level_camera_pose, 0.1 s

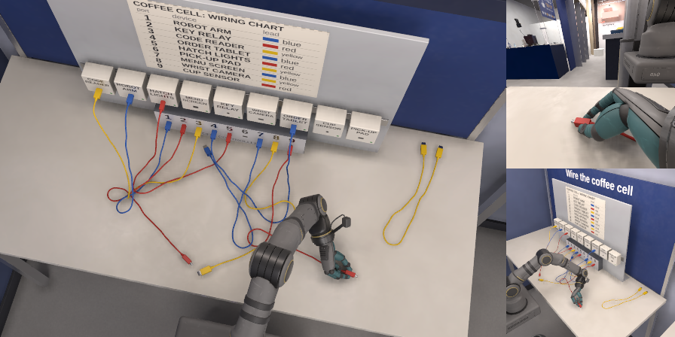R 261 1744 374, 71 64 -29, -38 0 -93, 2, tips 12 27 104, 14 47 106, 5 37 56. Base. Camera 1755, 0 93 37, 100 0 0
R565936344571564471462500407002t500500500i500500500m500500500 B500500500

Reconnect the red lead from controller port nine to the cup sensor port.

R563930345572564473465500406000t502513496i502489495m500500498
